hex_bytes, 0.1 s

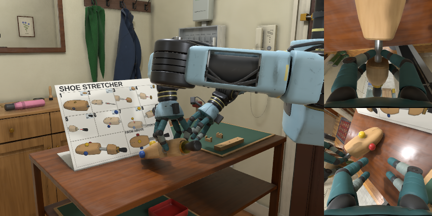R 102 301 953, -64 69 -33, 20 57 80, 40, tips 19 -28 131, 19 28 131, -19 27 131, -19 -28 131. L 30 285 802, 10 95 -29, 86 7 51, 9, tips 19 13 130, 19 -12 131, -19 -32 131, -19 31 131. Base. Camera 387, 0 21 98, 100 0 0

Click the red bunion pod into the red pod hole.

8168017B97F57B29A2A3D80080080080080080080080080080080080081A80382078A824643FFA800800800800800800800800800800800800800800800
